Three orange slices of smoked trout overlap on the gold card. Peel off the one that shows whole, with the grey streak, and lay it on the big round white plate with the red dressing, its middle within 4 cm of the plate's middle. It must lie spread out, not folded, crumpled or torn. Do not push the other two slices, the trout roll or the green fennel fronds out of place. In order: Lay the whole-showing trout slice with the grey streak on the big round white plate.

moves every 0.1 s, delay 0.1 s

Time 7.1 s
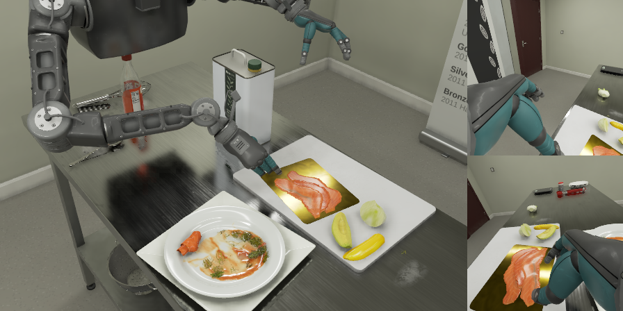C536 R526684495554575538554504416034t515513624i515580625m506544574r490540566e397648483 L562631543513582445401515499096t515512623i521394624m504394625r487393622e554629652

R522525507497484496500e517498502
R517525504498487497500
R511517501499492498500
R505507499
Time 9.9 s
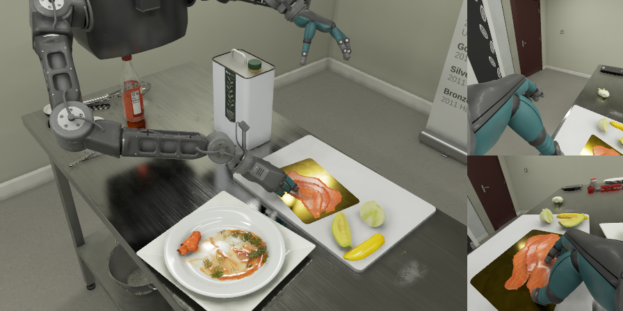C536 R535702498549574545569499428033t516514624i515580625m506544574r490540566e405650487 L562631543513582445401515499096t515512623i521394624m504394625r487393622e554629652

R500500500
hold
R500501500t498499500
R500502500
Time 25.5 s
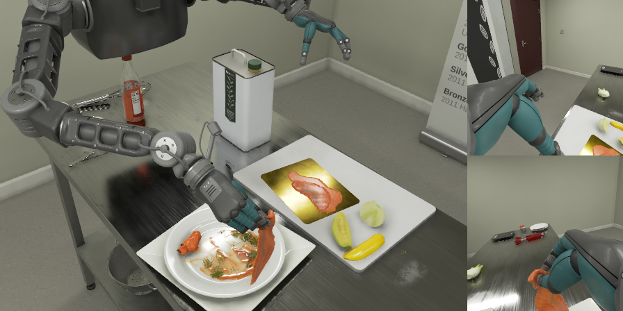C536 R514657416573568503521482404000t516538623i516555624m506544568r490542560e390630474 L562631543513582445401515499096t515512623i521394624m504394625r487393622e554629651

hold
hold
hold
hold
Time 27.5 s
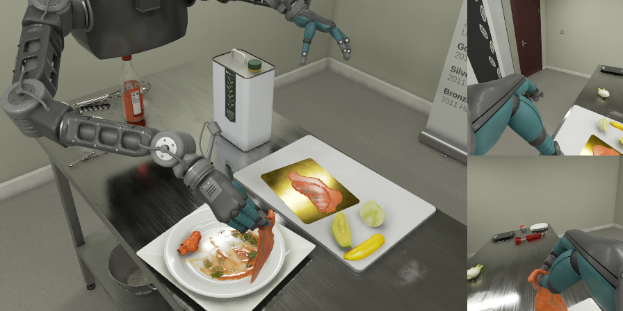C536 R514657416573568503521482404000t516538623i516555624m506544568r490542560e390630474 L562631543513582445401515499096t515512623i521394624m504394625r487393622e554629651

hold
hold
hold
hold
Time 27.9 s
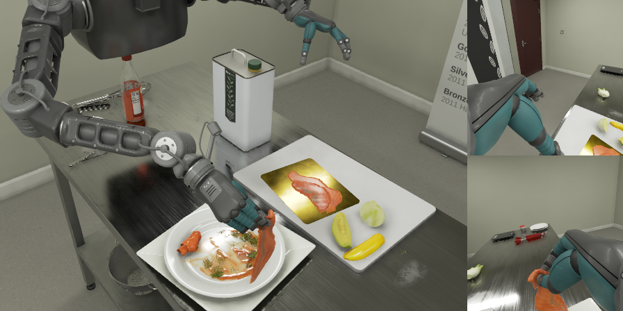C536 R514657416573568503521482404000t516538623i516555624m506544568r490542560e390630474 L562631543513582445401515499096t515512623i521394624m504394625r487393622e554629651

hold
hold
hold
hold
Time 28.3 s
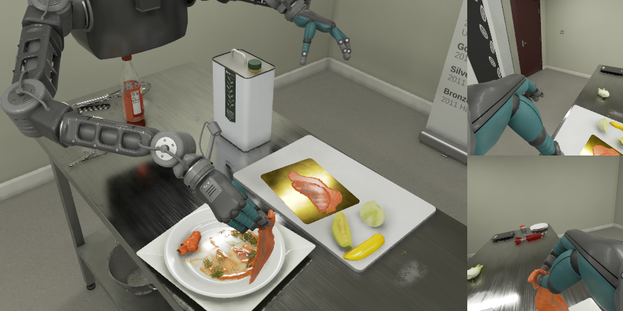C536 R514657416573568503521482404000t516538623i516555624m506544568r490542560e390630474 L562631543513582445401515499096t515512623i521394624m504394625r487393622e554629651

hold
hold
hold
hold
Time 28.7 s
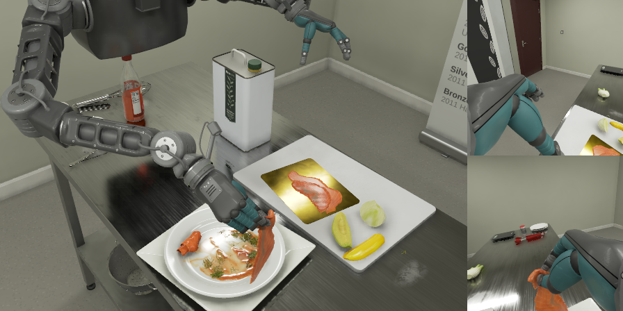C536 R514657416573568503521482404000t516538623i516555624m506544568r490542560e390630474 L562631543513582445401515499096t515512623i521394624m504394625r487393622e554629651

hold
hold
hold
hold
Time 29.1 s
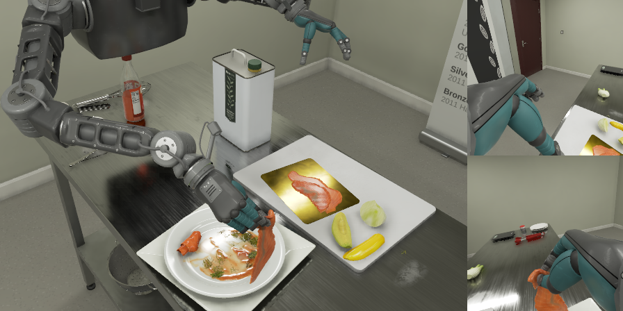C536 R514657416573568503521482404000t516538623i516555624m506544568r490542560e390630474 L562631543513582445401515499096t515512623i521394624m504394625r487393622e554629651

hold
hold
hold
hold
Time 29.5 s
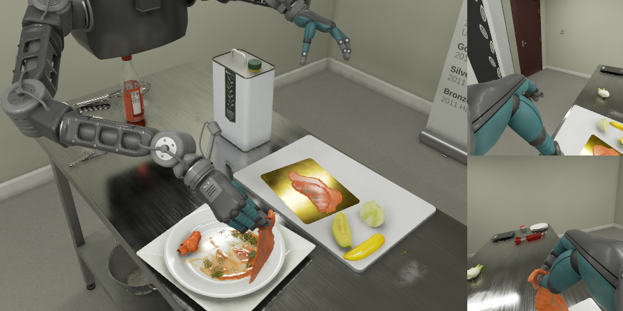C536 R514657416573568503521482404000t516538623i516555624m506544568r490542560e390630474 L562631543513582445401515499096t515512623i521394624m504394625r487393622e554629651

hold
hold
hold
hold
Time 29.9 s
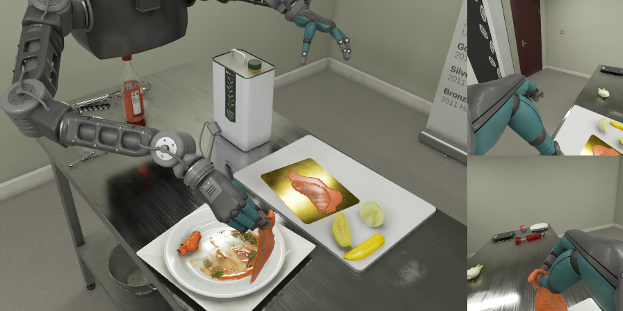C536 R514657416573568503521482404000t516538623i516555624m506544568r490542560e390630474 L562631543513582445401515499096t515512623i521394624m504394625r487393622e554629651

hold
hold
hold
hold
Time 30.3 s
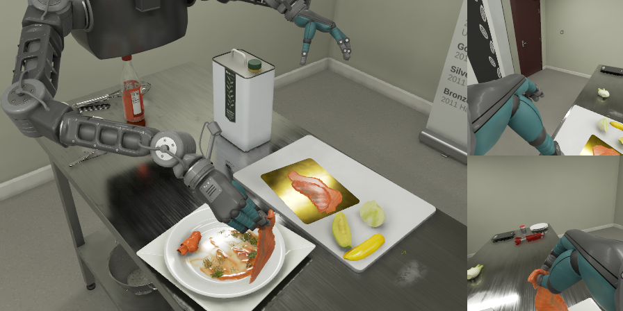C536 R514657416573568503521482404000t516538623i516555624m506544568r490542560e390630474 L562631543513582445401515499096t515512623i521394624m504394625r487393622e554629651

hold
R499500497500502500500
R497500494500505500500
R494501491501508500500
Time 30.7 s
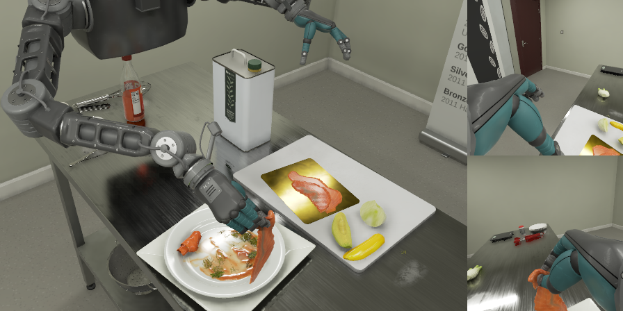C536 R514657415573568501518482403000t516538623i516555624m506544568r490542560e391630474 L562631543513582445401515499096t515512623i521394624m504394625r487393622e554629651

R491501489501510500500
R490501490500510500500
R490502493499510500500
R491507497500507500500
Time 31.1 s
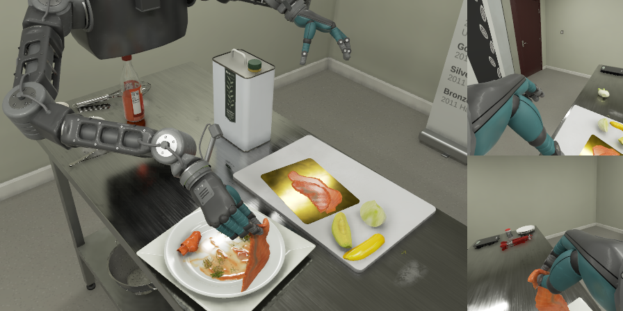C536 R509658410572568490503483402000t516538623i516555624m506544568r490542560e390633475 L562631543513582445401515499096t515512623i521394624m504394625r487393622e554629651

R492511502500504500500
R493514507e492505501
R494516511
R493517514
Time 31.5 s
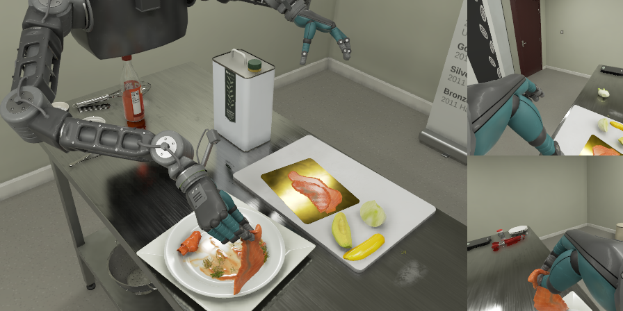C536 R506663412572568488500482402000t516538623i516555624m506544568r490542560e387635476 L562631543513582445401515499096t515512623i521394624m504394625r487393622e554629651

R492520516
R491520517501499500500
R491520517503498500500
R491519516504496500500
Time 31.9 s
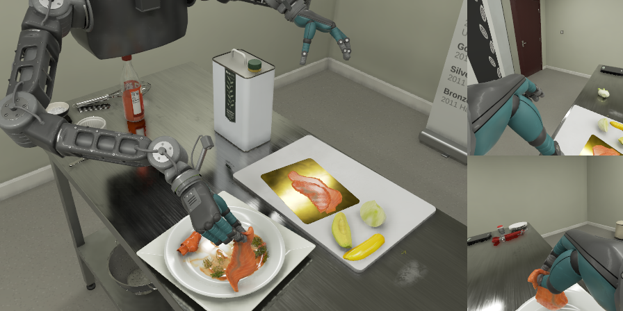C536 R503672420572569490501484401000t516538623i516555624m506544568r490542560e381640477 L562631543513582445401515499096t515512623i521394624m504394625r487393622e554629651

R491520517504495500500
R490519517505494501500
R490519517507493501500e486496499
R491518516508492501500e487493498
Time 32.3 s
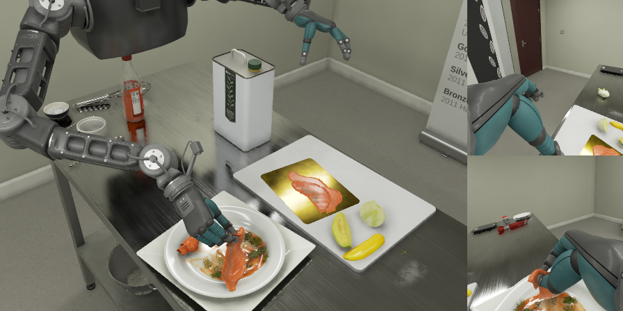C536 R498680427572569501510492401000t516538623i516555624m506544568r490542560e375641478 L562631543513582445401515499096t515512623i521394624m504394625r487393622e554629652

R491517515509491501500
R491516514510491502500
R491515513511491502500
R492514512512491503500
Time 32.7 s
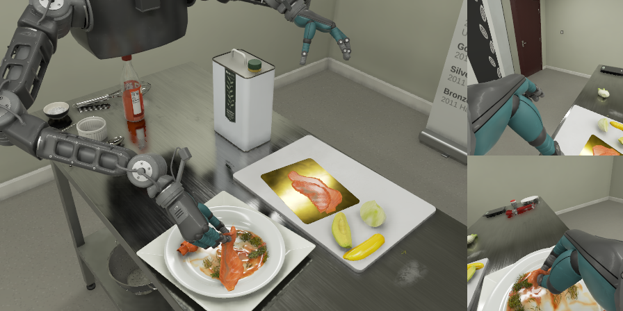C536 R495687435569569521523507403000t516538623i516555624m506544568r490542560e371637477 L562631543513582445401515499096t515512623i521394624m504394625r487393622e554629652

R493513511512490503500
R493511509511490504500t500501500
R494509508511491504500t500502500i500499500m500500499
R496508506509493504500t500501500
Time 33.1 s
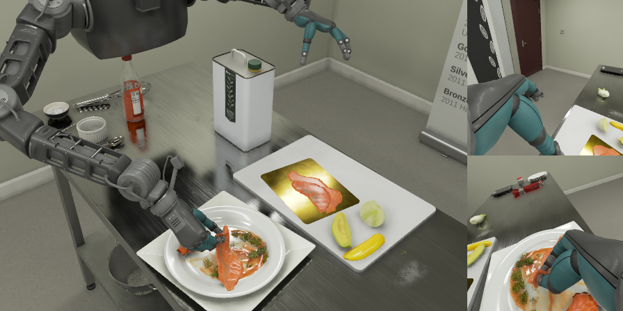C536 R491692440561568542535524410000t516538623i516555624m506544568r490542560e371633475 L562631543513582445401515499096t515512623i521394624m504394625r487393622e554629652

R498506505507495503500
R500503503504497501500m500500501
R500501501
hold
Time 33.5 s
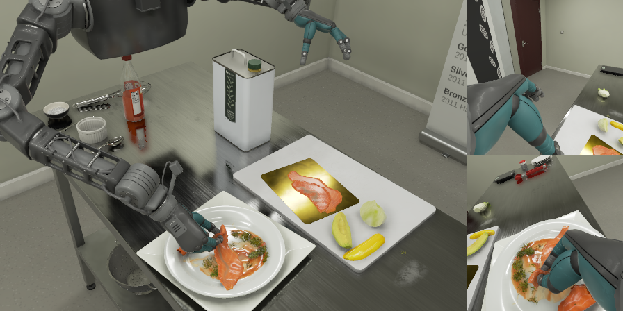C536 R491694441557566549539531413000t516538623i516555624m506544568r490542560e373633475 L562631543513582445401515499096t515512623i521394624m504394625r487393622e554629651

hold
hold
hold
hold
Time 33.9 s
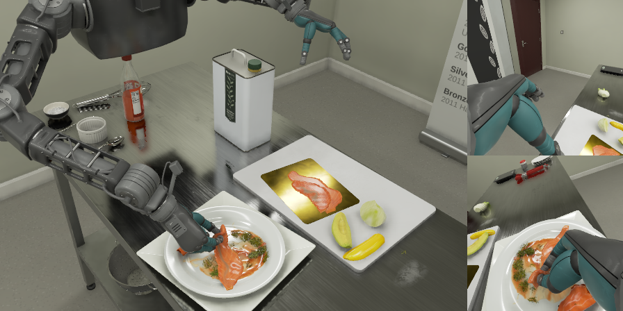C536 R491694441557566549539531413000t516538623i516555624m506544568r490542560e373633475 L562631543513582445401515499096t515512623i521394624m504394625r487393622e554629651

hold
hold
hold
R500500500501500501500
